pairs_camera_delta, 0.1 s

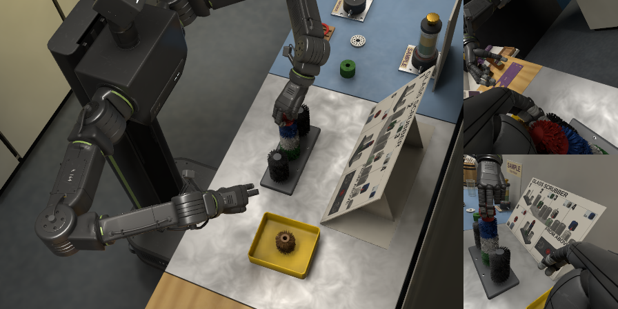R 8 94 1510, 5 3 100, 98 -19 -4, 74, tips 12 -4 105, 20 82 106, 5 83 106, -8 34 55, -18 33 50. L 147 -103 1625, 13 52 84, 67 -68 31, 34, tips 14 -16 104, 20 -62 105, 5 -62 105, -8 -35 47, -18 -35 43. Base. Camera 1555, -13 -52 -84

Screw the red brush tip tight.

R: position x=+0 y=+0 z=+0 rotation rx=+0.0 ry=+0.0 rz=-0.2 grip=+1 thumb thumb_x=+0 thumb_y=-1 thumb_z=+0 index index_x=+0 index_y=+0 index_z=+0 middle middle_x=+0 middle_y=+0 middle_z=+0 ring ring_x=+0 ring_y=+1 ring_z=-1 little little_x=+0 little_y=+0 little_z=+0 | L: position x=-1 y=+1 z=+0 rotation rx=+1.7 ry=+6.1 rz=+10.1 grip=-15 thumb thumb_x=+1 thumb_y=-27 thumb_z=-8 index index_x=-1 index_y=+15 index_z=-4 middle middle_x=+0 middle_y=+14 middle_z=-5 ring ring_x=+0 ring_y=+0 ring_z=+0 little little_x=+0 little_y=+0 little_z=+0 | base forward=+0 left=+0 turn_left=+0.0
